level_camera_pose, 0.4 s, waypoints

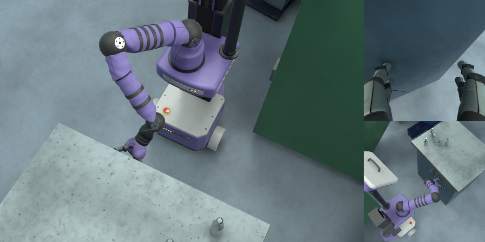R -176 1765 720, -54 68 -49, -68 0 74, 126, tips 18 -73 147, 18 74 146, -18 74 147, -18 -74 147. Camera 2508, 3 88 47, 100 -4 0
R456941430446568451432500574126t500500500i500500500m500500500r500500500

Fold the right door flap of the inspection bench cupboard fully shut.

R461940441450572453431500573126t501499499i500499500
